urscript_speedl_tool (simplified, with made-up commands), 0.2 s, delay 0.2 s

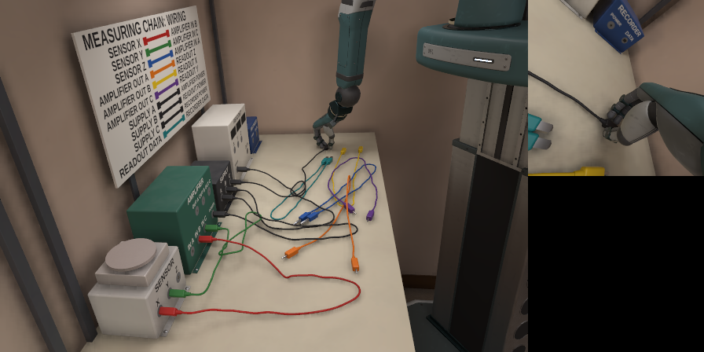R 175 549 1334, 15 98 14, -67 -1 74, 16, tips 15 31 125, 24 63 126, 6 61 126. Base. Camera 567, -4 44 90, 100 9 0

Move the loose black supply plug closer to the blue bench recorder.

speedl(in_tool([0.000, 0.000, 0.000, 0.00, 0.00, 0.00]), a=5)
rq_move(255)
set_thumb([0.017, 0.128, -0.072])
set_index([-0.012, -0.066, -0.028])
set_middle([-0.005, -0.068, -0.036])
set_base([0.000, 0.000, 0.00])
